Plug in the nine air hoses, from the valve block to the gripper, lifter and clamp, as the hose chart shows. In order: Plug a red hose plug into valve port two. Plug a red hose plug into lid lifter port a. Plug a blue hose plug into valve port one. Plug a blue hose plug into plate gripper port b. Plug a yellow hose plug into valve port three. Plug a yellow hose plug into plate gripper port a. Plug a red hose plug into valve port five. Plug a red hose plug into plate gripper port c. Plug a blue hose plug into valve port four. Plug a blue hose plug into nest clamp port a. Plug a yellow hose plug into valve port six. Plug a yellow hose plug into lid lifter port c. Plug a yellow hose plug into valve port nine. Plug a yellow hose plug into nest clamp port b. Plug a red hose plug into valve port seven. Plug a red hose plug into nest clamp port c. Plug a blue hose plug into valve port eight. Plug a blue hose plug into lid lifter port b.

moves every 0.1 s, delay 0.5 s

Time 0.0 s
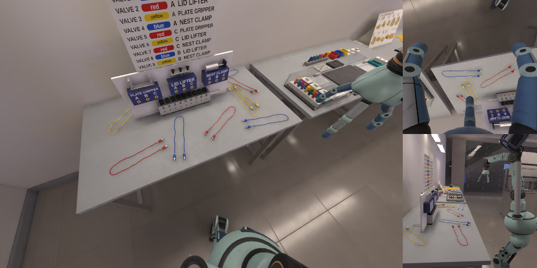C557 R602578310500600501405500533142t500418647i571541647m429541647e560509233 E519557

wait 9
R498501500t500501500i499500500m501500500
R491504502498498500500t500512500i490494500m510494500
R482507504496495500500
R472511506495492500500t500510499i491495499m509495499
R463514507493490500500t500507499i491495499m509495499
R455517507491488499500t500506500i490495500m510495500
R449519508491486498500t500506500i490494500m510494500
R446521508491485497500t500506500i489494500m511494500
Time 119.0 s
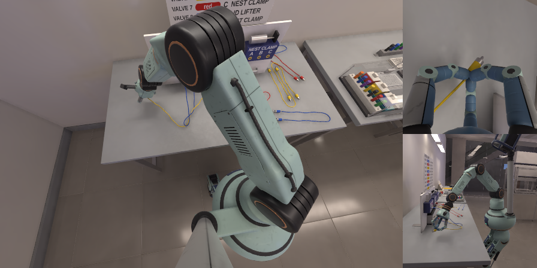C568 R425648363451581532536485592002t500491632i507504628m493506632e504540298 E491568

R541480491505520495500
R538481493504519494500
R530486503502516494500
R520492515501513495500
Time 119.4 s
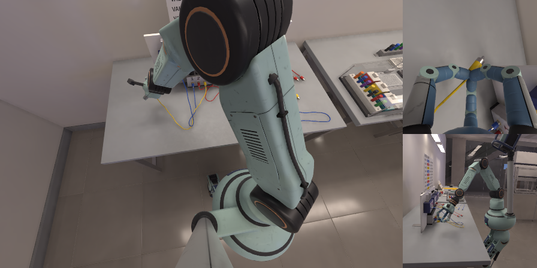C568 R439638361456574550560483578001t500492632i507503629m494507632e512528290 E491568

R508497523500508497500
R501500525500504498500t500508495i495497497m510491491
R499502520t500507496i496498498m508492493
R498501514
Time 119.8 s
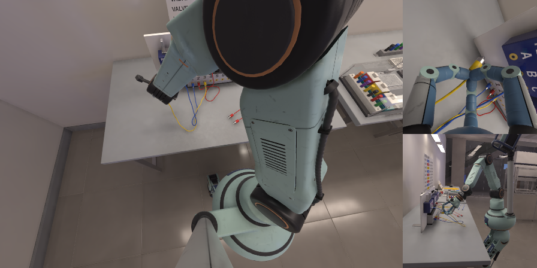C568 R458628357477572566579475556001t500492632i507503629m494507633e519519281 E491568

R499500507
Rm509491492
hold
hold
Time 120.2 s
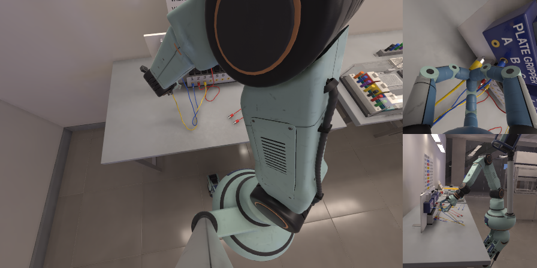C568 R463626365489573568584471545001t500492632i507503629m494507633e518520283 E491568

R499500503t500506497i497499499m507492494
R498499507501499500500t500505497i499500499m506493495
R498498508502499501500i498500499
R499498508i498499499
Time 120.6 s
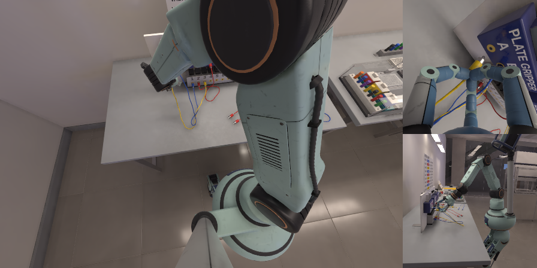C568 R463627369489572568584470545001t500492633i507504629m494507633e517521285 E491568

R499499507
R499500506
R499500506
R499500506
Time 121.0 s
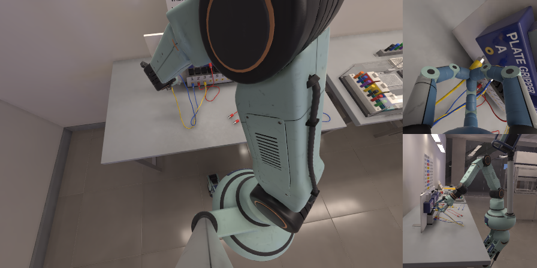C568 R463626371489572569584470545001t500492633i507504630m494507634e517522286 E491568

R499500506
R499500507
R499500509t500507496i497499498m508493493
R498500512t500508495i496498497m510492492
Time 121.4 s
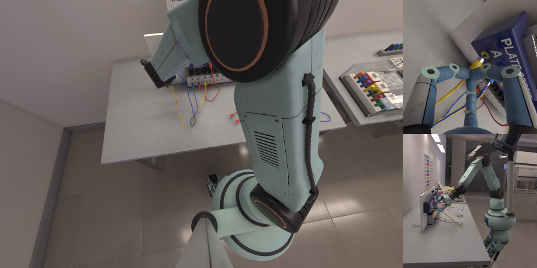C568 R462626374488571569584470545001t500492633i507504630m494507634e517523287 E491568

R497499513t500509494i495498497m512492491
R497499515t500510494i494498497m513491490
R498500517t500512493i493497496m514491489
R499500518i493497496m515491489
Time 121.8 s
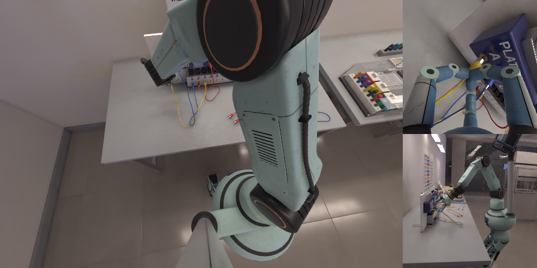C568 R462626376488571569584470545001t500491633i507503629m493506634e516524289 E491568

R499500518
hold
R499501514
R500501510
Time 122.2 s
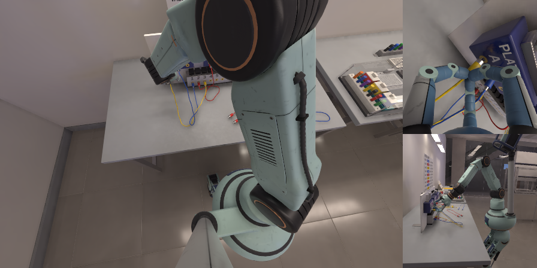C568 R461626378488571569584470546001t500490633i506502628m492504633e516524290 E491568

R501501507
R501500504
R500500504
hold
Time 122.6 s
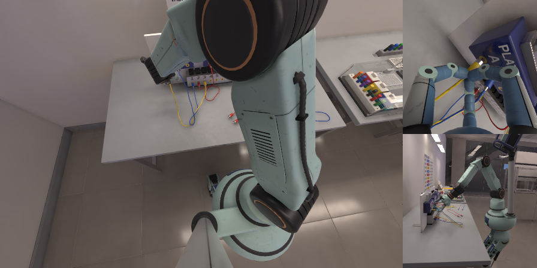C568 R461626378488571569584470546001t500489633i506502628m492504633e516524291 E491568

Rt500512492m515491488
hold
hold
R500500501
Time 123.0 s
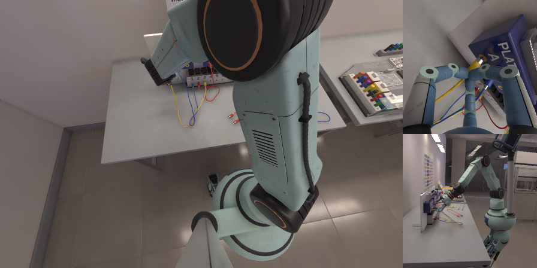C568 R462626376488571569584470546000t500491633i506502629m493505634e516524288 E491568

R501500498
R501500494
R501500490t500510493i494497495m512490489
R502500489t500508495i495498497m510491491
R502500490
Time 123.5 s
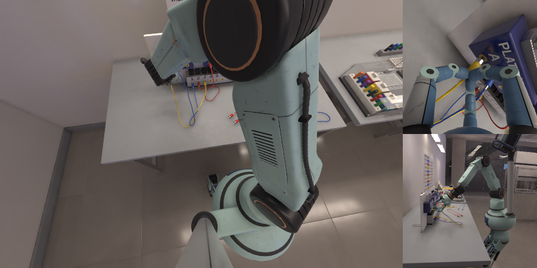C568 R462626376488571569584470545000t500491633i506503629m493505634e516524288 E491568

R501500493
R500499495t500506496i498499499m507493494
R500500497
hold
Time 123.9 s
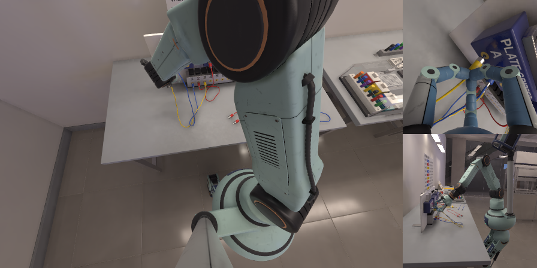C568 R462626373488571569584470545000t500492633i506503630m494507634e517523287 E491568

Rt500507495i496498497m509492492
Rt500508494i495498496m510491491
R500500501i495497496
R500500504498501499500
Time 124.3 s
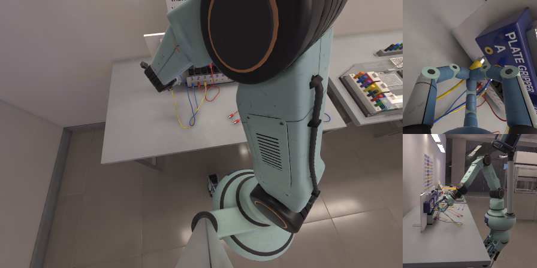C568 R463626370488571569584470545000t500492633i507503630m494507634e517521285 E491568

R500500506497503499500t500506496i498499499m507493494
R499501508496504500500
R499501508496503500500
R499500507497502499500t500507495i496498497m509492492
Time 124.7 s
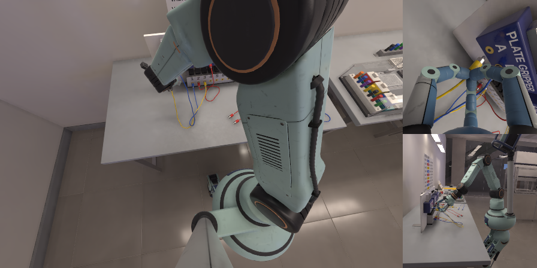C568 R463626370488571569584470545000t500492633i507503630m494507634e517521285 E491568

R499500506t500508494i495498496m510491491
R500500506500500500500
R500500506
R499500506t500507496i497498498m509492493
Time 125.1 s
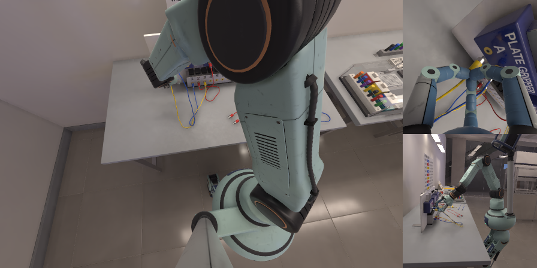C568 R463626372491574567585471543000t500492633i507503630m494507634e517523286 E491568

R498500507t500506496i497499498m508492493
R498500509t500507495i496498497m509492492
R498500511t500508494i495498496m511491490
R498500512t500510494i494497496m512491490
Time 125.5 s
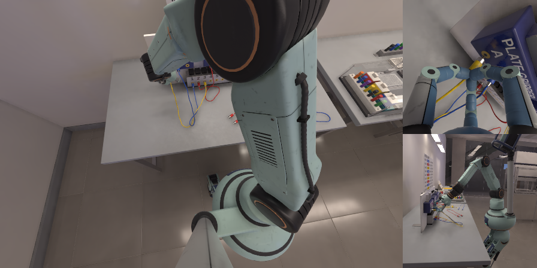C568 R462627375493576565586472543000t500492633i507503630m494507634e516524288 E491568

R498500513t500511493i493497496m514490489
R498500515t500512492i492496495m515490488
R498500515
R499502512
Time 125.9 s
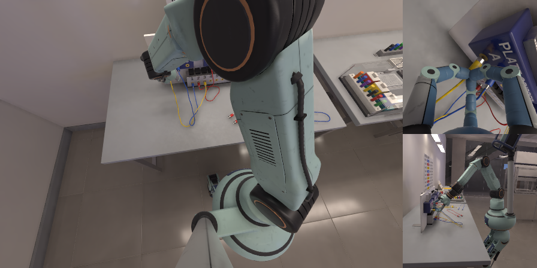C568 R462626377493576565586472543000t500492633i506503630m493506634e515525290 E491568

hold
R500503508
R501502504
R501503501
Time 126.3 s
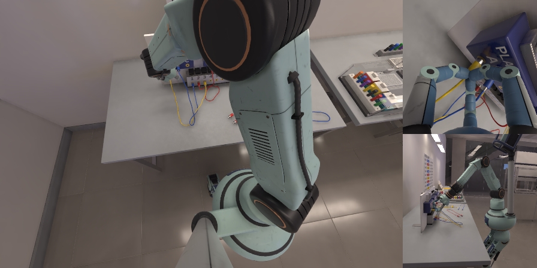C568 R461626379492576565586472543000t500491633i506503629m493505634e515526291 E491568

R501503498
hold
hold
R501501500
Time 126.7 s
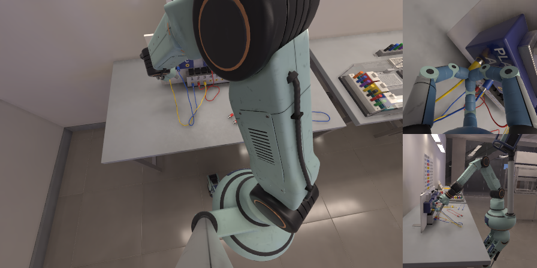C568 R461626379492576565586472543000t500491633i506503629m493505634e515526291 E491568

hold
hold
Rt500506494i496499496m508492491
R500501501t500496498i505503500m497499496
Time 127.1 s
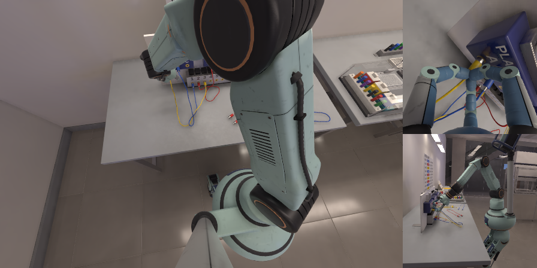C568 R462626377492575565586472543000t500492633i506503630m494506634e516525289 E491568

Rt500489499i510507502m490503498
Rt500488501i510507504m488504500
Rt500491501i510507504
Ri509505504m496502501
Rt500499500i505503502
Rt500501500i501500500
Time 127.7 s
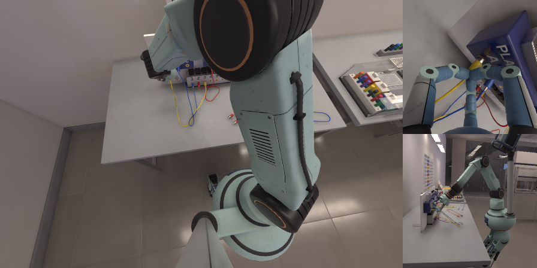C568 R462626377493576565586472543002t500490632i508504629m493506632e515525289 E491568

Rt500501500i498499499
hold
hold
hold
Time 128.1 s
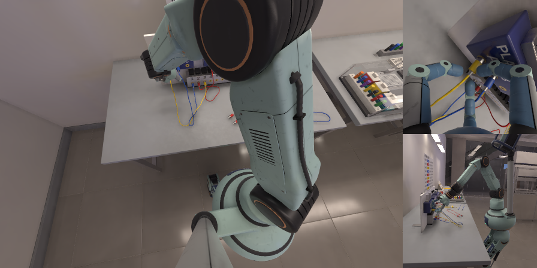C568 R462627377492576565586472543026t500479633i519511633m483510633e516525289 E491568

R500498500
R500496498
R501494495
R501492493
R501489492
R502489491
hold
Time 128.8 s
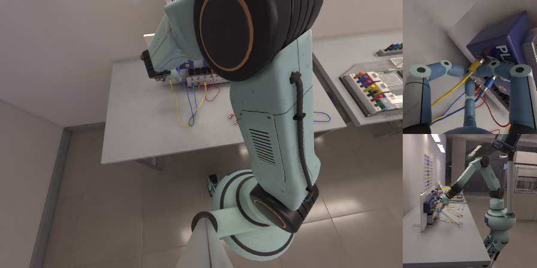C568 R462626377492576565586472543024t500480633i518511632m483510633e516525289 E491568

hold
R499500500
hold
R500499498
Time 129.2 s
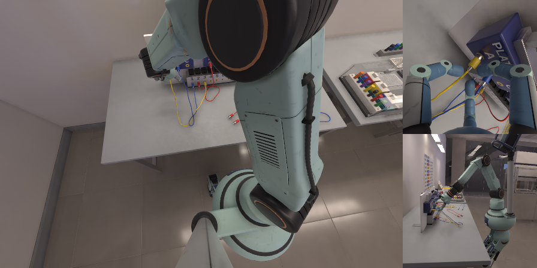C568 R462623375492576565586472543024t500480633i518510632m483510633e517522287 E491568

R502497491
R504493483
R509490474501500501500
R516490470501499502500
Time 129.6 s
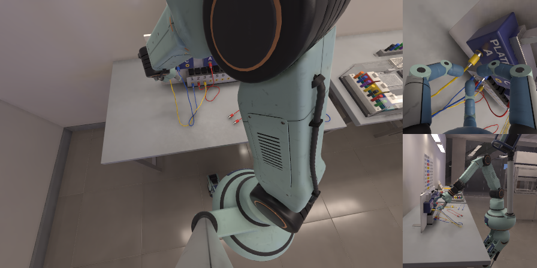C568 R463621373492576565586472543024t500480633i518510632m483510633e518521285 E491568

R530493469499496504500
R543498470497493507500
R552504473494492508500
R555508476491493508500
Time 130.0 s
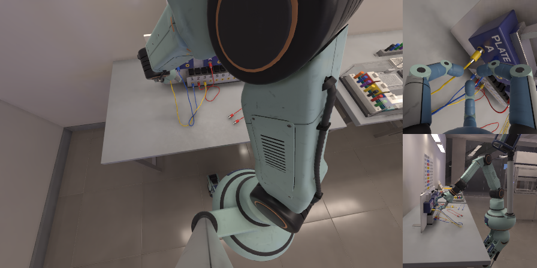C568 R463620369492576565586472543024t500480633i518510632m483510633e520519283 E491568

R553510483490495506500
R552512490489496504500
R552515495487497506500
R551517496484498509500
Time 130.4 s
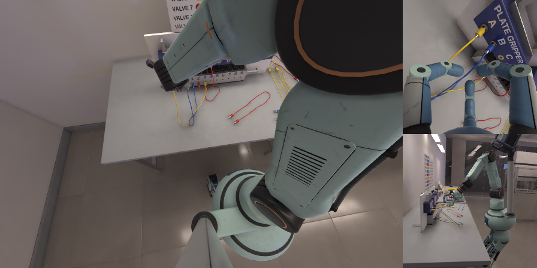C568 R475616356483575564585478548024t500480633i518511632m483510633e532510272 E491568

R550519494480499510500
R550519493477499510500
R551519494475498509500
R552518498474497508500
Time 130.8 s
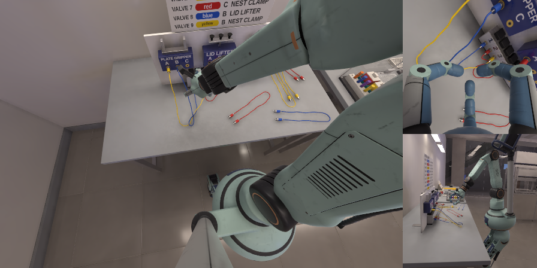C568 R498620348470580552582493557024t500480633i518511632m483510633e545506264 E491568

R551520504474494506500
R547522510475492504500
R541524512478492502500
R533525511482492500500
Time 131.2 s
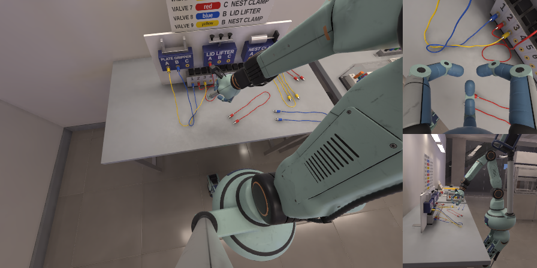C568 R520627345456586527579522558024t500480633i518510632m483510633e550508271 E491568

R522526506487493499500
R512525502491495499500
R504521500495497499500
R500515499498498499500
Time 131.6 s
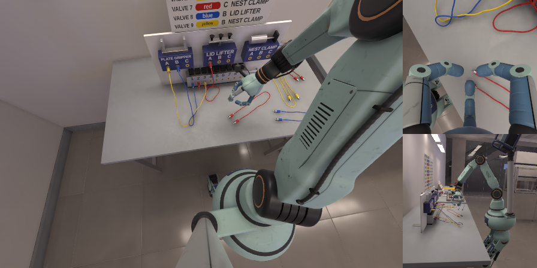C568 R541635344446584491570550550024t500480633i518510632m483510633e560519293 E491568

R499507499
hold
R500501500
hold
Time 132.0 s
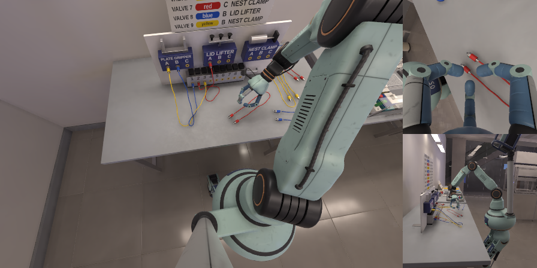C568 R552646346448579468565561545024t500480633i518510632m483510633e567533309 E491568

R499502499
R494509496499498500500
R489517493499496500500
R487521492500496500500
R487521492500496500500
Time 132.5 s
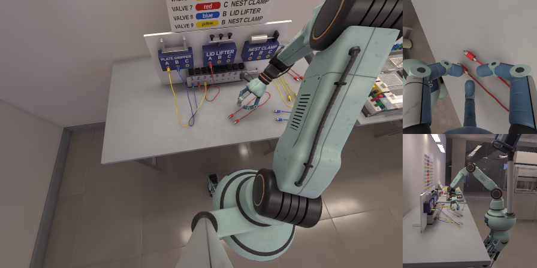C568 R552650346449579466565561545024t500480633i518510632m483510633e567536312 E491568

R490517494500497500500
R494513496
R497509497
R499505499
